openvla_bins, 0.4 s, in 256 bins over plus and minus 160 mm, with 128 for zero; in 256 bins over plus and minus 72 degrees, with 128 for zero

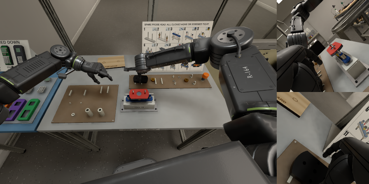R 13 -98 683, 0 59 80, 8 -80 59, 44, tips 13 0 104, 13 78 105, 5 36 62, -8 34 55, -18 33 51. L -165 -53 539, 42 58 69, -90 16 42, 46, tips 12 1 103, 13 -79 103, 5 -36 62, -8 -33 55, -18 -32 50. Base. Head -13 53. Camera 535, 0 -59 -80

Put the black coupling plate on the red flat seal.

128 136 141 128 128 128 140 128 128 128 128 128 128 128 128 128 128 128 128 128 128 128 128 128 128 128 128 128 144 128 128 128 128 128 128 128 128 128 128 128 128 128 128 128 128 128 128 128 128
